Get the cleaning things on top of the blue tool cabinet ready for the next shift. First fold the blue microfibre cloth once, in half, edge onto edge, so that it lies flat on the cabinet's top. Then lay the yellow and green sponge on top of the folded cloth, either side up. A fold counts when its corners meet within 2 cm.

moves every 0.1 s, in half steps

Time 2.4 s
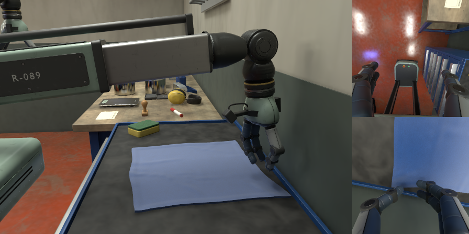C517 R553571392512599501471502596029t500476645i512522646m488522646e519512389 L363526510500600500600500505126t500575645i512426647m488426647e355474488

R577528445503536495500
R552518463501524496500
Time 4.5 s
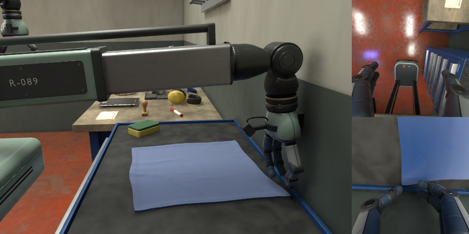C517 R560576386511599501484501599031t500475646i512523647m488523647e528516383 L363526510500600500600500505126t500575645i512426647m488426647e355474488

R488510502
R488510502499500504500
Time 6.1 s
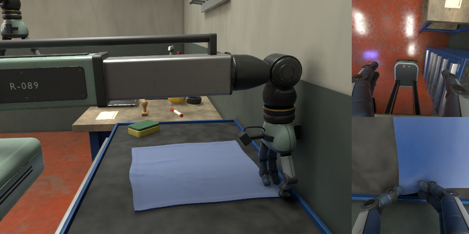C517 R557582386506600501484500599031t500475646i512523646m488523647e528521383 L363526510500600500600500505126t500575645i512426647m488426647e355474488

hold
Ri500501501
hold
R498500500t500504500i500495500m500495500
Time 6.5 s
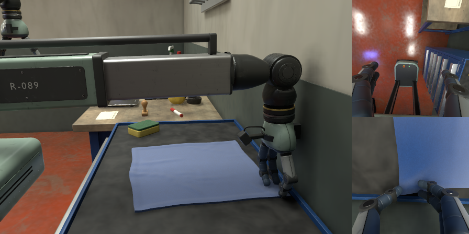C517 R557582386507600501484500599031t500475645i512523647m488523647e528521383 L363526510500600500600500505126t500575645i512426647m488426647e355474488

R498502502498500498500
R499504504i500495500m500494500
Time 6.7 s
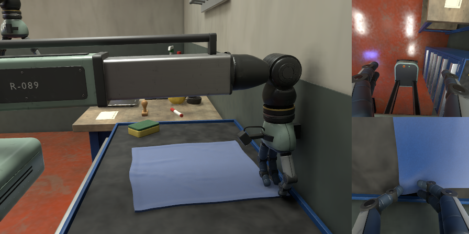C517 R557582386507600501484500599026t500478645i512521647m488521647e528521384 L363526510500600500600500505126t500575645i512426647m488426647e355474488

R497504507t500504501i500495500m500494500
R498502509i500495500m500494500
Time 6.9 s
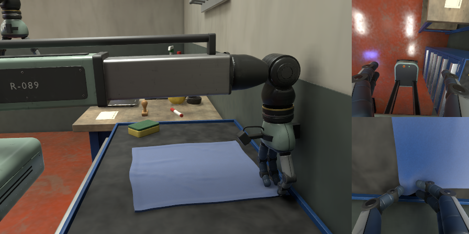C517 R557582387507600501484501599022t500479645i512518646m488518647e528521384 L363526510500600500600500505126t500575645i512426647m488426647e355474488

R498502509t500504500m500494499
R498502509t500505500i500496501m500494500
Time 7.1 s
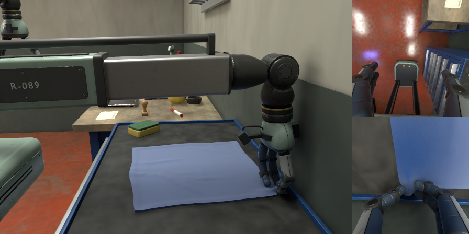C517 R557582388507600500484501599017t500481646i512515646m488514647e528521385 L363526510500600500600500505126t500575645i512426647m488426647e355474488

R498502509t500506500i500496501m500495500
R498504509i500496501m500495500
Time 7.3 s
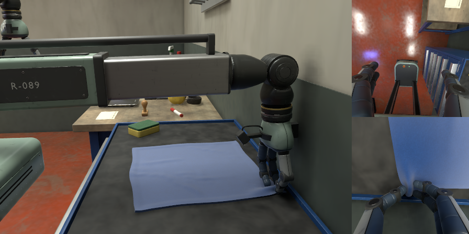C517 R557582388507600500484501599013t500483646i512514646m488512647e528521385 L363526510500600500600500505126t500575645i512426647m488426647e355474488

R498504509t500505500i500496501m500494500
Rt500506499i500496500
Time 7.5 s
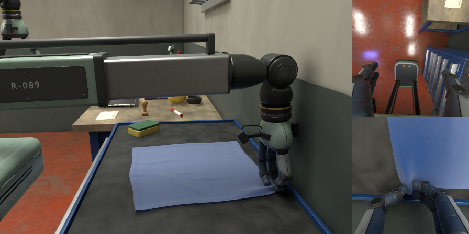C517 R557582389507600500484501599008t500486646i512511646m488510647e528521386 L363526510500600500600500505126t500575645i512426647m488426647e355474488

R499504504t500507499i500496500m500494499
Rt500502499i500495500m500492499
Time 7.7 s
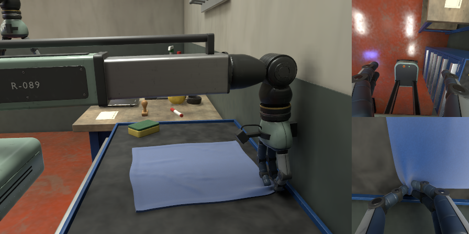C517 R557582389507600500484501599006t500486646i512509646m488509648e527521386 L363526510500600500600500505126t500575645i512426647m488426647e355474488

R498504502m500497499
Ri500495500
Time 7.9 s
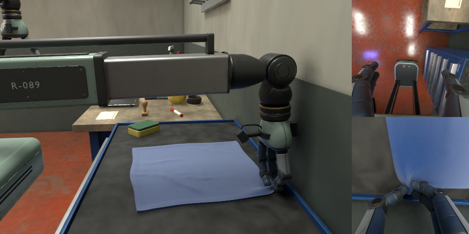C517 R557582389507600500484501599005t500486647i512508647m488509648e527521386 L363526510500600500600500505126t500575645i512426647m488426647e355474488

Ri500495500
Ri500495500
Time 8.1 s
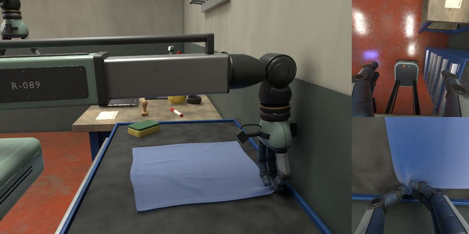C517 R557582390507600500484501599005t500485646i512506647m488509648e527521387 L363526510500600500600500505126t500575645i512426647m488426647e355474488

R495496505t500508497i500496498m500492497
R489482517t500515494i500492496m500487495
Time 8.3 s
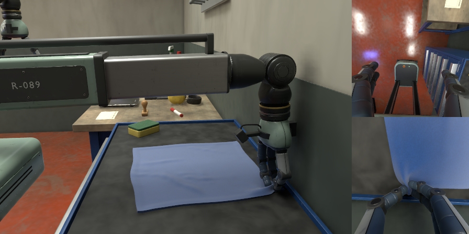C517 R556582390507600500484501599003t500486646i512503646m488508648e527521387 L363526510500600500600500505126t500575645i512426647m488426647e355474488

R480460533t500520491i500489494m500483492
R473438548500498500500
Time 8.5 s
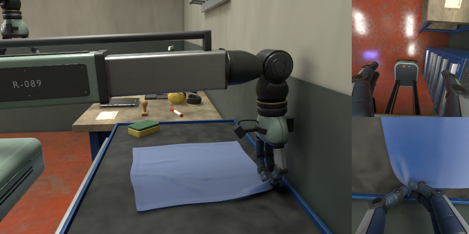C517 R555579392507600500484501599000t500489645i512504646m488505647e526519388 L363526510500600500600500505126t500575645i512426647m488426647e355474488

R467426560500498502500i500488494m500486493
R465422568
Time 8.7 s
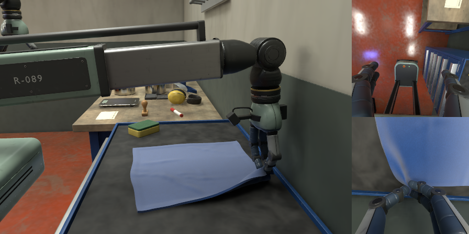C517 R553574396507600500484501599000t500489645i512504646m488505647e524515392 L363526510500600500600500505126t500575645i512426647m488426647e355474488

R468424572
R469426578500500502500
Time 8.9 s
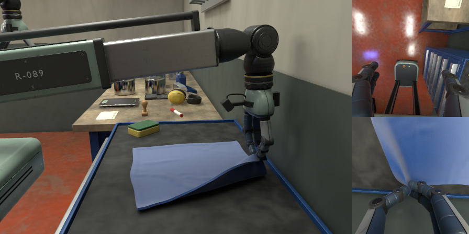C517 R550567403506600500484501599000t500489645i512504646m488505647e522510396 L363526510500600500600500505126t500575645i512426647m488426647e355474488

R472430583
R475436587499500504500
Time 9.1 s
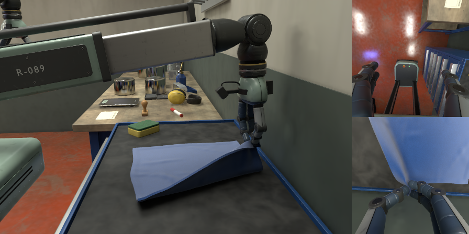C517 R548562410506600500484501599000t500489645i512504646m488505647e521505402 L363526510500600500600500505126t500575645i512426647m488426647e355474488

R478446594
R482458600
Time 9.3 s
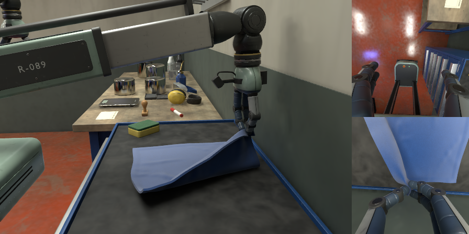C517 R547558415505600500484501599000t500489645i512504646m488505647e520501408 L363526510500600500600500505126t500575645i512426647m488426647e355474488

R484474603500500502500
R491494606500500502500
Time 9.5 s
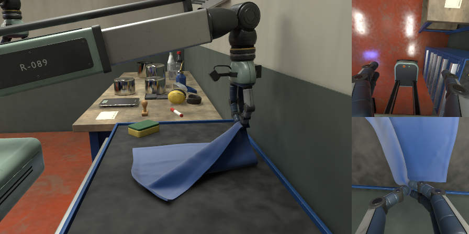C517 R546556425504600500484501599000t500489645i512504646m488505647e520499415 L363526510500600500600500505126t500575645i512426647m488426647e355474488

R497516603501500504500
R504536599
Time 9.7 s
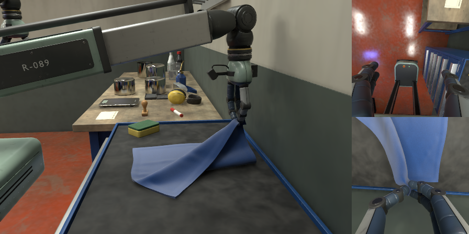C517 R545556431504600500484501599000t500489645i512504646m488505647e520500422 L363526510500600500600500505126t500575645i512426647m488426647e355474488

R510554590
R516566578500500502500
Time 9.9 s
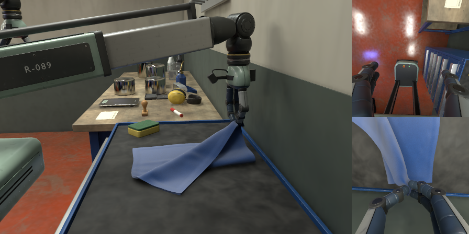C517 R546560439503600500484501599000t500489645i512504646m488505647e522503429 L363526510500600500600500505126t500575645i512426647m488426647e355474488

R518580566
R515588554500500502500
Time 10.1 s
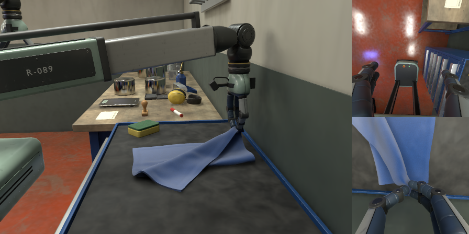C517 R548568446502600499483501599000t500489645i512504646m488505647e524508434 L363526510500600500600500505126t500575645i512426647m488426647e355474488

R512584538
R507568525
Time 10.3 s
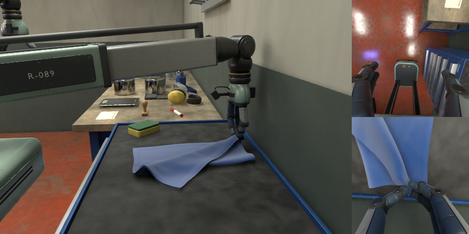C517 R549574448501600499484501599000t500489645i512504646m488505647e526514437 L363526510500600500600500505126t500575645i512426647m488426647e355474488

R503546514
R499522506502500500500
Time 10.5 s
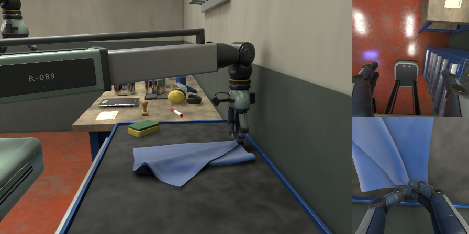C517 R550578450501600500484501599000t500489645i512504646m488505647e526518438 L363526510500600500600500505126t500575645i512426647m488426647e355474488

hold
R498502500
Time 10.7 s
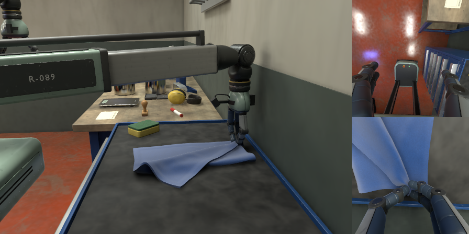C517 R549580450501600500484500599000t500489645i512504646m488505647e526519439 L363526510500600500600500505126t500575645i512426647m488426647e355474488

hold
hold
hold
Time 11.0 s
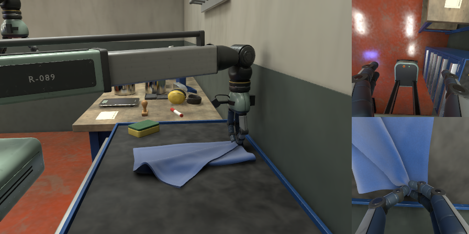C517 R549580450501600500484500599000t500489645i512504646m488505647e526519438 L363526510500600500600500505126t500575645i512426647m488426647e355474488

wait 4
Rt500514493i500491495m500489494
Rt500505497i500501498m500499498
Rt500494500i500512500m500511500
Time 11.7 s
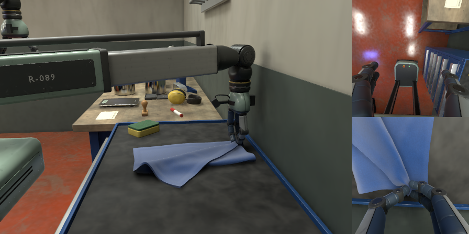C517 R550580450501600500484500599000t500489645i512505646m488506646e526519438 L363526510500600500600500505126t500575645i512426647m488426647e355474488

Rt500490500i500515500m500515500
Rt500488501i500516501m500515500
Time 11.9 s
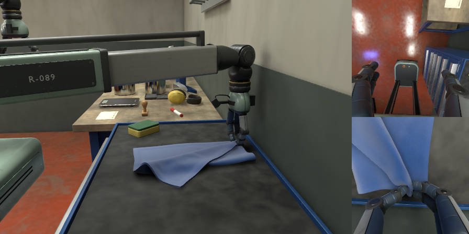C517 R550580450501600500484500599014t500484645i512515646m488515646e526519438 L363526510500600500600500505126t500575645i512426647m488426647e355474488

Rt500490501i500509501m500509500
Rt500496501i500503501m500503501
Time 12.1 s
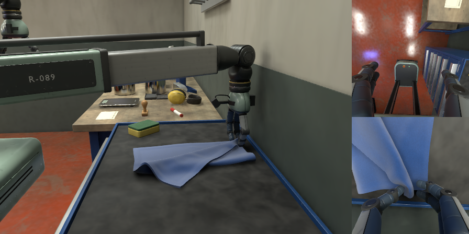C517 R550580450501600500484500599026t500478645i512520646m488521646e526519438 L363526510500600500600500505126t500575645i512426647m488426647e355474488

Rt500500501
R497496507t500501500m500499500
R495496524t500501500
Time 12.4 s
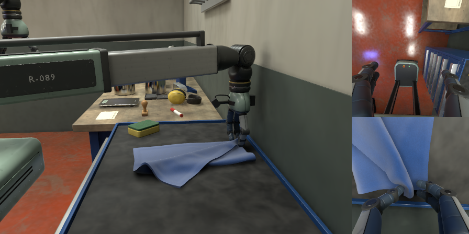C517 R550580450501600500484500599025t500478646i512520647m488520647e526519438 L363526510500600500600500505126t500575645i512426647m488426647e355474488

R492478538500496500500
R487450546500488500500
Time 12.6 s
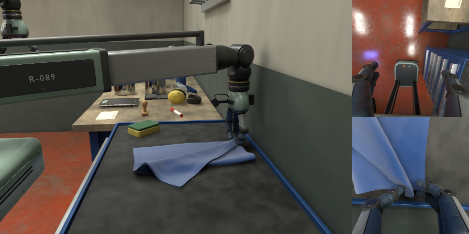C517 R549580452501600500484500599025t500478646i512520647m488520647e526519441 L363526510500600500600500505126t500575645i512426647m488426647e355474488

R476430523500478500500
R457428480498470500500
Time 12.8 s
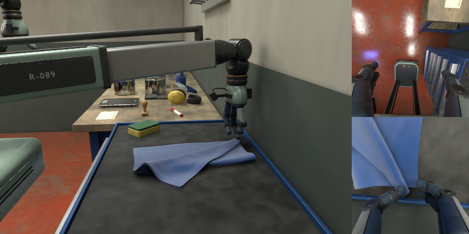C517 R548576456501600500480500598025t500478646i512520647m488520646e525515443 L363526510500600500600500505126t500575645i512426647m488426647e355474488

R439440439498466500500
R427454413500464500500
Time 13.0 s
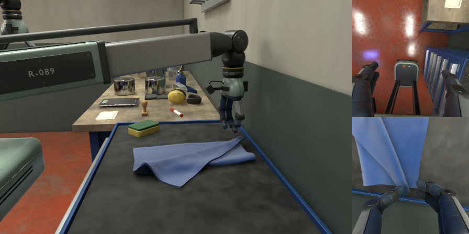C517 R544569453501600500470501595025t500478646i512520647m488520646e521510440 L363526510500600500600500505126t500575645i512426647m488426647e355474488

R421462402500464502500
R418468396500464502500
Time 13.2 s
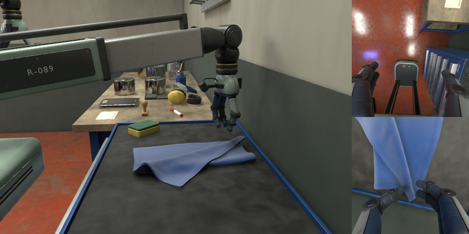C517 R539567447501600500463500593025t500478646i512520647m488520646e515508433 L363526510500600500600500505126t500575645i512426647m488426647e355474488

R418470396498464502500
R417476395498464500500
